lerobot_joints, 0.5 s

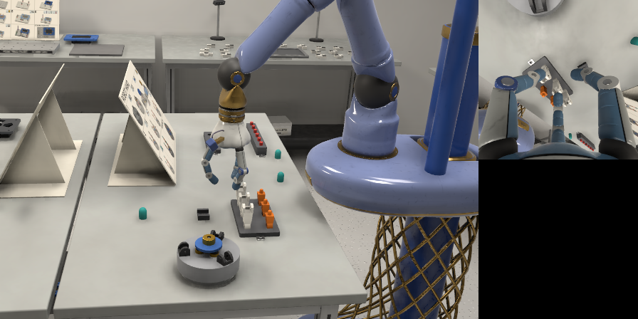R joints -39 27 -24 114 16 41 70, 453 141 965, 1 1 -100, 43 -90 0, 47, tips 0 -31 147, 27 15 146, -27 15 147. Torso joints 590. Base. Camera 621 1336 1526, -15 -91 -39, -99 14 4
{"j1.pos": -39.4, "j2.pos": 27.2, "j3.pos": -23.8, "j4.pos": 114.1, "j5.pos": 16.4, "j6.pos": 41.2, "j7.pos": 70.3, "grip.pos": 33, "thumb_x.pos": 0.0, "thumb_y.pos": -31.4, "thumb_z.pos": 147.0, "index_x.pos": 27.3, "index_y.pos": 15.4, "index_z.pos": 146.3, "middle_x.pos": -27.2, "middle_y.pos": 15.5, "middle_z.pos": 146.8, "t1.pos": 590.2, "forward.pos": 0.0, "left.pos": 0.0, "turn_left.pos": 0.0}

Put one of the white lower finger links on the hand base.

{"j1.pos": -19.1, "j2.pos": 21.4, "j3.pos": -17.5, "j4.pos": 129.5, "j5.pos": 12.2, "j6.pos": 30.6, "j7.pos": 25.9, "grip.pos": 33, "thumb_x.pos": 0.0, "thumb_y.pos": -31.4, "thumb_z.pos": 147.0, "index_x.pos": 26.8, "index_y.pos": 15.8, "index_z.pos": 147.1, "middle_x.pos": -27.0, "middle_y.pos": 15.7, "middle_z.pos": 147.0, "t1.pos": 590.2, "forward.pos": 0.0, "left.pos": 0.0, "turn_left.pos": 0.0}
